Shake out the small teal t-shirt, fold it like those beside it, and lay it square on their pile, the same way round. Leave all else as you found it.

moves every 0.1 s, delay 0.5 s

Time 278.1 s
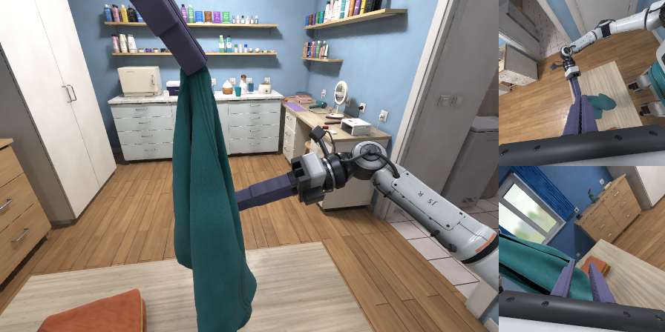C528 R493570342406532491522579557033e599575291 L488506318547585525504526403002e412499266 E492527

R497500498484505495500
R498499499484505496500
R497500499484505496500
R497500499484505496500
R496500498484505496500
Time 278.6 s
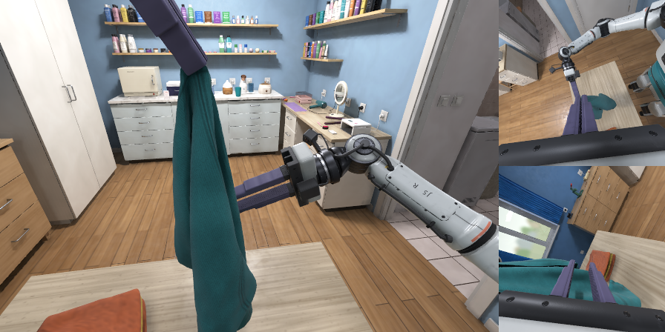C528 R491570341408537490533590528033e599571293 L488506318547585524504526403002e412499266 E492527

R495500498484505496500
R494501499484505496500
R493501499485504496500
R492500498487504496500
R492500497489503497500
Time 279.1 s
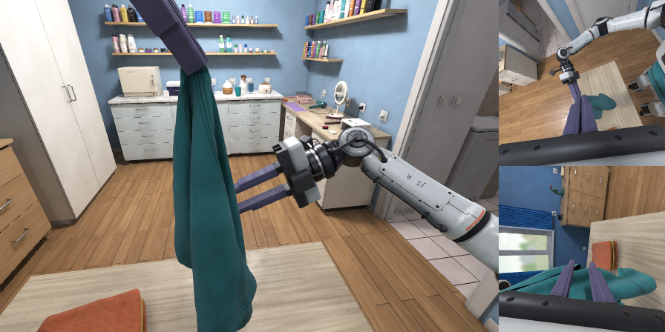C528 R490570341410541486542591495033e597567296 L488506318547585524504526403002e412499266 E492527

R491502497494502499500
R491504498
R495504499
hold
R500500500
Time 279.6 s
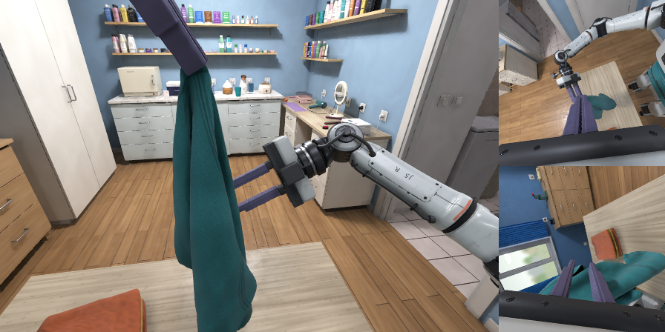C528 R486570340411543482546583468033e594564298 L487506318547585524504526403002e412499266 E492527

hold
R499500500
R495502499
R490505497
R487507496
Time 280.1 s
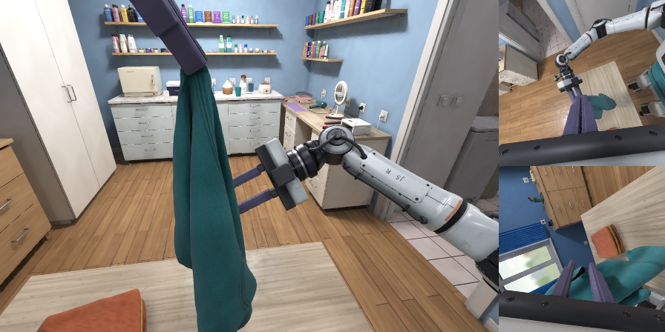C528 R483572339412543481547579461033e592565299 L488506318547585524504526403002e412499266 E492527

R487507496500500499503
R489505496
R492503497500500500489
R496502498
R499501498500500500477
R501500497
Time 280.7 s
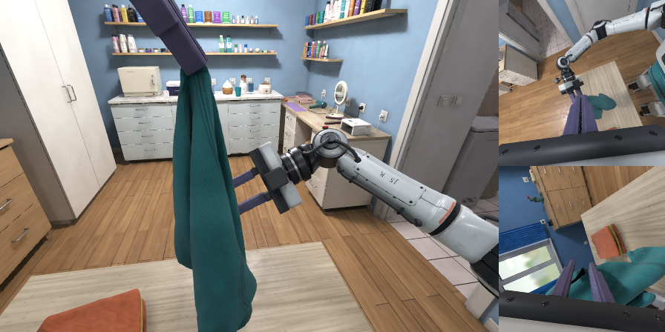C528 R480573338412543481547579461033e590566299 L487506318547585524504526403002e412499266 E492527

R500500496500500500479
R500500497
R500499498
hold
R500499499
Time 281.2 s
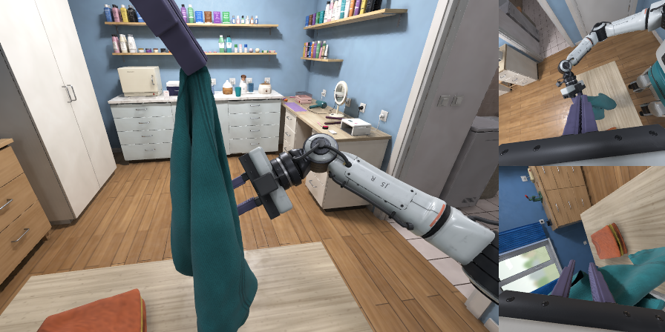C528 R475575336412544481547579461032e589566300 L487506318547585524504526403002e412499266 E492527

hold
hold
hold
hold
hold
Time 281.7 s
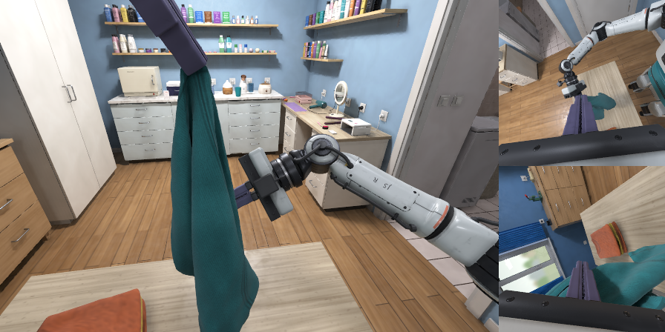C528 R475575335412544481547579461002e590566299 L488506318547585524504526403002e412499266 E492527

hold
hold
hold
hold
hold
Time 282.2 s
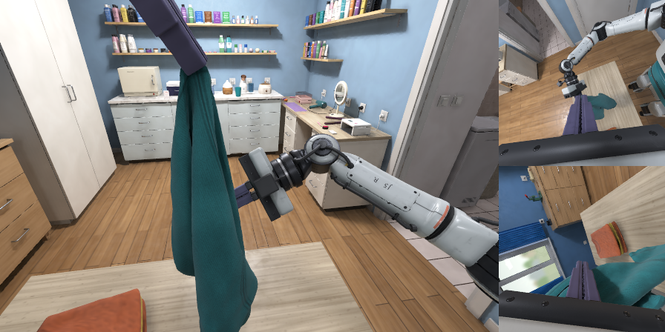C528 R475575335412544481547579461002e590566299 L487506318547585524504526403002e412499266 E492527

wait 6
R503497504
R506493509
R508489513
R509488514
R509489514
R508491513
R506493511
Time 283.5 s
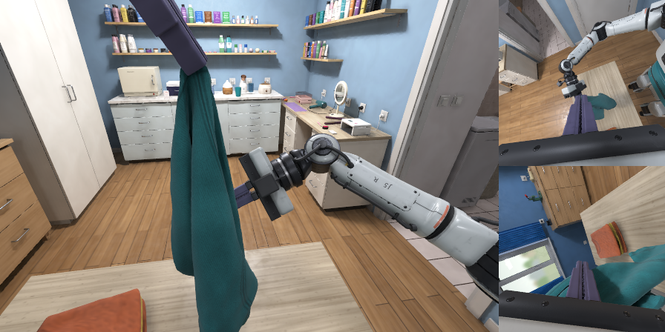C528 R476574335412544481547579461002e590566299 L487506318547585524504526403002e412499266 E492527

R504495508
hold
R501499501
hold
hold
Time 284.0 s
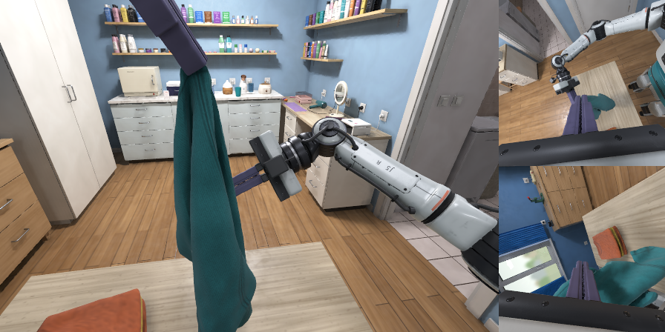C528 R481569342412544481548579461002e588562301 L488506318547585525504526403002e412499266 E492527

hold
hold
hold
hold
hold
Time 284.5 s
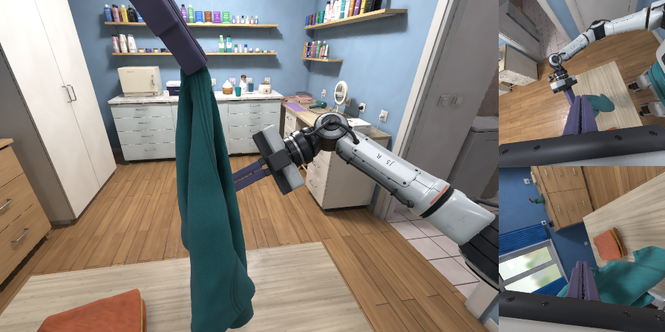C528 R482567345412544481548579461002e587561302 L487506318547585525504526403002e412499266 E492527

hold
hold
hold
hold
hold
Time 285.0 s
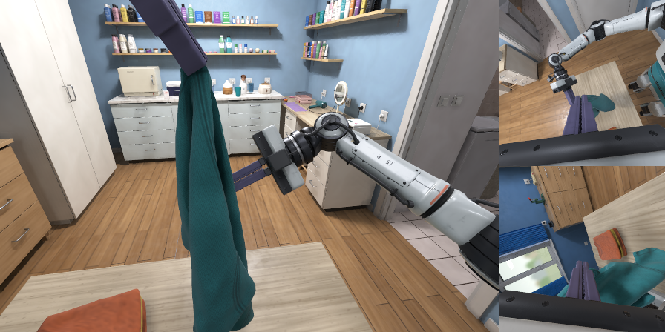C528 R482567345412544481547579461002e587561302 L487506318547585524504526403002e412499266 E492527

hold
hold
hold
hold
hold
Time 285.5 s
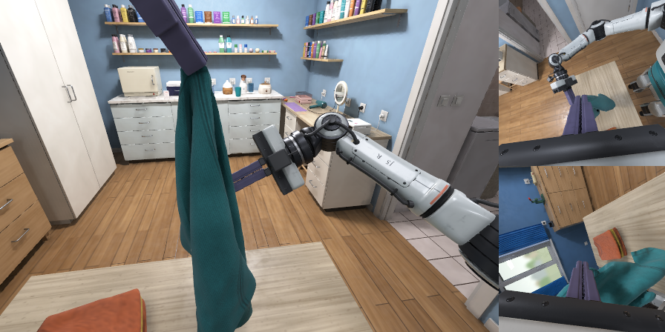C528 R482567345412544481547579461002e587561302 L488506318547585524504526403002e412499266 E492527

hold
hold
hold
hold
hold
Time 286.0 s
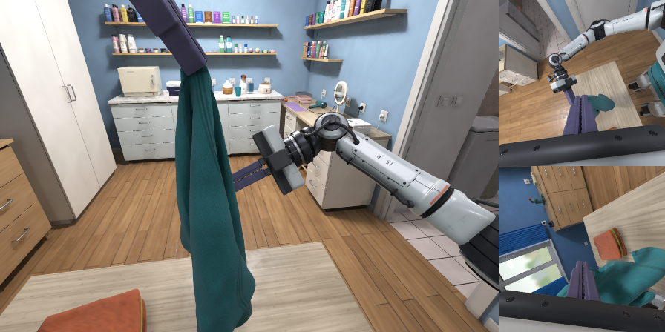C528 R482567345412544481547579461002e587561302 L487506318547585524504526403002e412499266 E492527

hold
R500500501 L500500500502504501500
R500499502500501499500 L500500501505508503500
R501497503499502498500 L500501501507511504500e500499499
R503496504499502498500 L500501500508513505500
R505496504499502498500 L500501500509514505500
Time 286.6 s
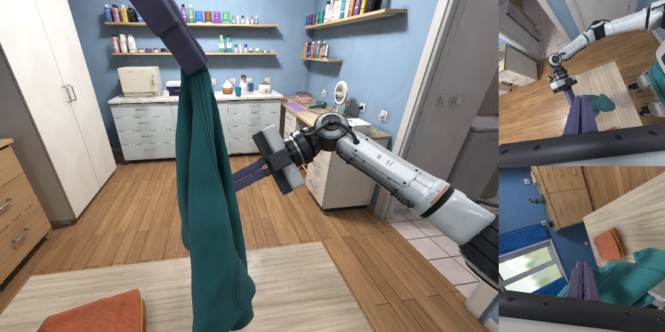C528 R482567345412544481547579461002e587561302 L487506318547585524504526403002e412499266 E492527

R505496504499502497500 L501502500509514505500
R506495504499502497500 L500502500509514505500
R506494503500502497500 L499502499509514505500
R507493502500503498500 L499503499509514505500
R507493502499502498500 L499503500509515505500
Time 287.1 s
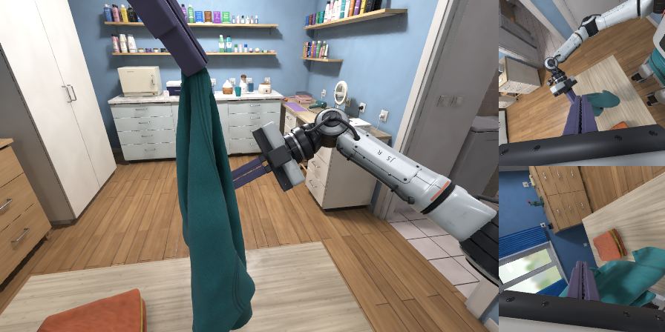C528 R482566346413545482548578459002e587559302 L488506318546585525487535407002e412499266 E492527

R509494502498502497500 L499502500509515505500
R509494502499503497500 L498502500509514505500
R510491502499504496500 L498503499509514505500
R511490502498505495500 L499504498508514505500
R512489502498505494500 L498504498508514506500e496503499
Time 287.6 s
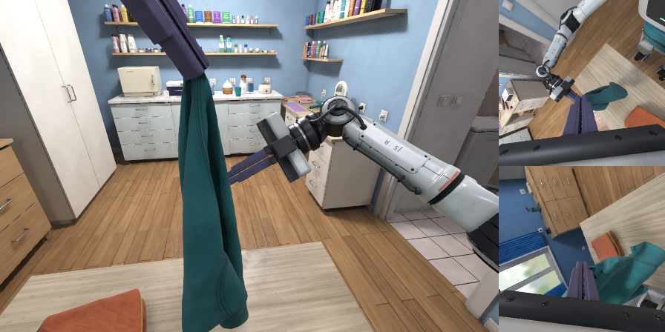C528 R486563348414549486550575456002e589556302 L488508318545585528460547421002e411501267 E492527

R514489503498505494500 L497504498509514506500e495502498
R515487503498505494500 L497503497509514506500e495503499
R515487503498505494500 L497504497509514505500
R515487504498505494500 L497505497508514505500
R514487504498505494500 L497504497508514506500
